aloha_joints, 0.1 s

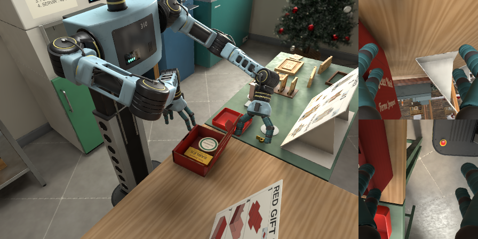R joints 77 -3 -116 113 -120 77 123, 234 59 894, 13 0 -99, -99 -2 -13, 105, tips 19 -61 131, 19 60 131, -19 60 131, -19 -61 131. L joints 44 35 -52 78 -94 64 22, 545 100 936, 11 -64 -76, 99 3 12, 98, tips 18 58 131, 19 -57 131, -19 -57 131, -19 57 131. Torso joints 801. Base. Camera 718 -563 1578, -47 60 -65, 82 57 -6
[0.766, 0.613, -0.910, 1.364, -1.637, 1.113, 0.382, 0.88, 0.018, 0.058, 0.131, 0.019, -0.057, 0.131, -0.019, -0.057, 0.131, -0.019, 0.057, 0.131, 1.337, -0.044, -2.030, 1.969, -2.095, 1.339, 2.144, 0.94, 0.019, -0.061, 0.131, 0.019, 0.060, 0.131, -0.019, 0.060, 0.131, -0.019, -0.061, 0.131, 0.801, 0.000, 0.000, 0.000]

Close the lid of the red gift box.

[0.712, 0.732, -0.924, 1.616, -1.665, 1.140, 0.572, 0.88, 0.018, 0.058, 0.131, 0.019, -0.057, 0.131, -0.019, -0.058, 0.131, -0.019, 0.057, 0.131, 1.335, -0.039, -2.029, 1.962, -2.089, 1.329, 2.130, 0.93, 0.018, -0.060, 0.131, 0.019, 0.060, 0.131, -0.019, 0.060, 0.131, -0.019, -0.060, 0.131, 0.801, 0.000, 0.000, 0.000]
